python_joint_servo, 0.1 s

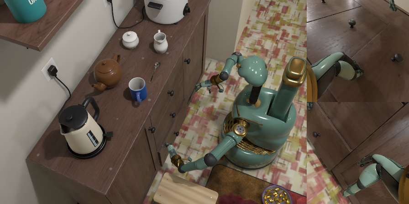R joints 85 48 106 138 54 87 -107, 374 -90 336, 13 4 -99, 96 25 13, 80, tips 13 -7 104, 18 85 105, 3 86 105. L joints 100 71 28 72 54 -56 -143, 450 332 255, 58 -41 -71, -58 40 -71, 0, tips 12 -39 103, 18 -39 104, 6 -39 104. Torso joints 28. Camera 17 1059 2068, 30 -46 -84, -90 -42 -10
right.servo_j([1.479, 0.843, 1.850, 2.417, 0.939, 1.524, -1.874])
right.gripper.move(0.080)
right.move_thumb(0.013, -0.007, 0.104)
right.move_index(0.018, 0.085, 0.105)
right.move_middle(0.003, 0.086, 0.105)
left.servo_j([1.754, 1.246, 0.489, 1.260, 0.946, -0.981, -2.493])
left.gripper.move(0.000)
left.move_thumb(0.012, -0.039, 0.103)
left.move_index(0.018, -0.039, 0.104)
left.move_middle(0.006, -0.039, 0.104)
torso.move(0.028)

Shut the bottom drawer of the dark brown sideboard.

right.gripper.move(0.079)
right.move_middle(0.003, 0.085, 0.105)
left.servo_j([1.737, 1.224, 0.497, 1.234, 0.962, -0.987, -2.484])
left.move_thumb(0.016, -0.060, 0.091)
left.move_index(0.015, -0.024, 0.096)
left.move_middle(0.004, -0.033, 0.100)
